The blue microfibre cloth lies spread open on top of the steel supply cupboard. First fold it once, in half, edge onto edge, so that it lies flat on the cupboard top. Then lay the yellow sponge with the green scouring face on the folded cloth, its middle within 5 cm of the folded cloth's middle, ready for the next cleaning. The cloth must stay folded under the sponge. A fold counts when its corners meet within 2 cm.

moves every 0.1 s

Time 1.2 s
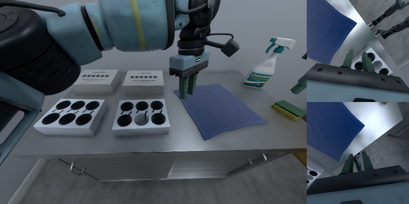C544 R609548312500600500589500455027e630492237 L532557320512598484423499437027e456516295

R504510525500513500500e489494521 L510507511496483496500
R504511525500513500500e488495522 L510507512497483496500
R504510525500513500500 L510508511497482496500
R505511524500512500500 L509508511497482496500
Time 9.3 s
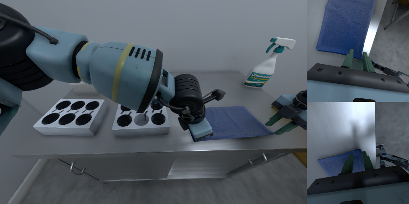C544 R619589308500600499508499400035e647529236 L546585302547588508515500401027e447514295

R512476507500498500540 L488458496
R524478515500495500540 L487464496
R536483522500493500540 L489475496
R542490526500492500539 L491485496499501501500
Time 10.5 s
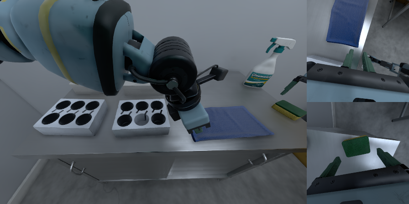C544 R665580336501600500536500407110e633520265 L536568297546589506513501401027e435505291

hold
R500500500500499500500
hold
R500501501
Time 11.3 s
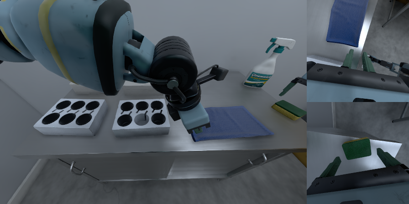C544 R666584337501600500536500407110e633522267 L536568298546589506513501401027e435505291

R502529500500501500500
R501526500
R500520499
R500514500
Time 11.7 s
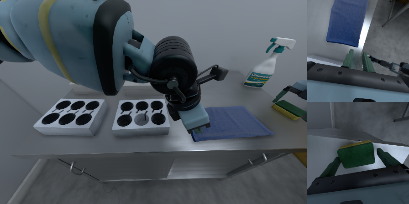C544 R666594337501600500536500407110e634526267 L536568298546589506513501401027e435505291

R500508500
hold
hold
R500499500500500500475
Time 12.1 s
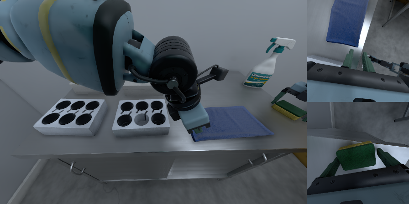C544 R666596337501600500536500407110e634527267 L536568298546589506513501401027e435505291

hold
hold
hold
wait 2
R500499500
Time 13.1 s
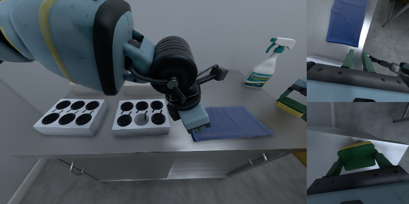C544 R663588336502600500540500408086e634523264 L536568298546589506513500401027e435505291

R469478494500489500500e508489481
R470487495500489500500e505491485
R482494497500493500500
R494499499
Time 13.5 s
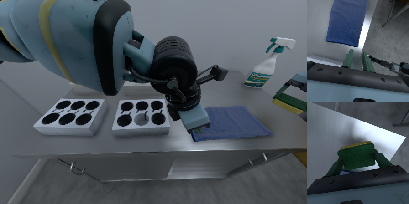C544 R651581334502600501552500415086e637519258 L536568298546589506513500401027e435505291

hold
hold
R484500497500494500500
R466499494500488500500
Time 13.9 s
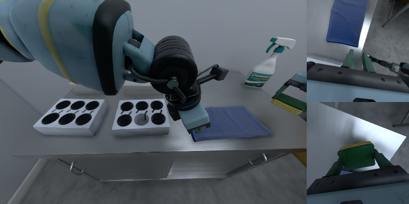C544 R650581334502600501553500415086e637518257 L536568297546589506513500401027e435505291

R456499493500485500500
R453500492500483501500
R452501492500482501500
R451501492499482500500
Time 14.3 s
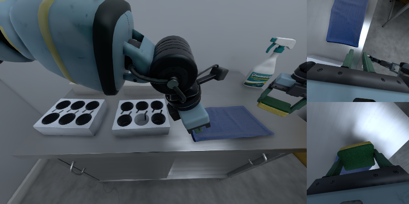C544 R628581330501600502574500433086e638516253 L536568298546589506513500401027e435505291

R450502492499482500500
R450503492500482501500
R451504492500482501500
R451505493500482500500e492494511
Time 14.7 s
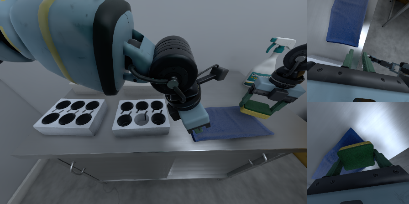C544 R606582327501600502590500456086e635512256 L536568298546589506513500401027e435505291

R451508493500483500500
R453511493500483501500
R460514493500485501500
R469515495500489500500
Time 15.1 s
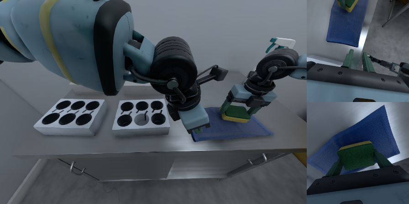C544 R586587323500600502598500480086e630510263 L536569298546589506513500401027e435505291

R481515497500493500500
R490514499
R496508499500499501500
hold
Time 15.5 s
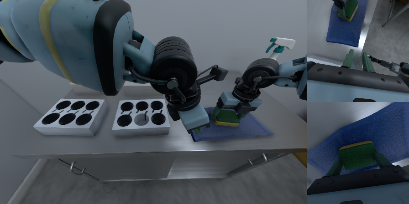C544 R580593322500600502599500486086e627510267 L536569298546589506513500401027e435505291

R500500500
hold
R501500500500500500524
R501500500
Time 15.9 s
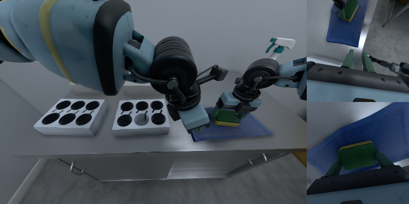C544 R580593322500600502599500487097e628511266 L536569298546589506513501401027e435505291

R500499500
R500491500
R500480500
R500470500
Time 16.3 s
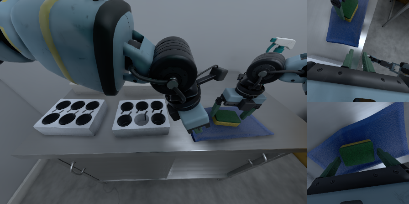C544 R580589322500600502599500487110e628509265 L536569298546589506513500401027e435505291

R499463499
R499459499
R500459499
R500462499
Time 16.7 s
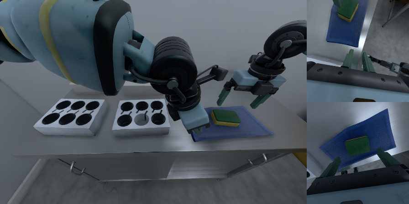C544 R580569322500600502599500487110e627504261 L536569298546589506513500401027e435505291

R500469499
R500482499
hold
hold
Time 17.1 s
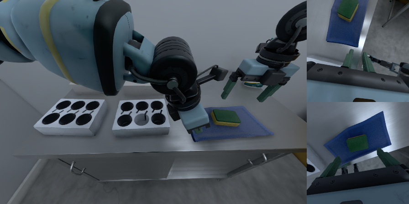C544 R580563322500600502599500487110e626501259 L536569298546589506513500401027e435505291

hold
hold
hold
hold
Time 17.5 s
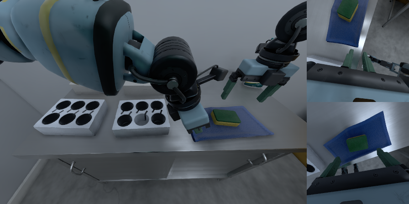C544 R580563322500600502599500487110e626501259 L536569298546589506513501401027e435505291

hold
hold
hold
hold
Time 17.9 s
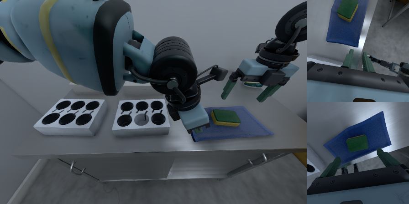C544 R580563322500600502599500487110e626501259 L536569298546589506513501401027e435505291

done
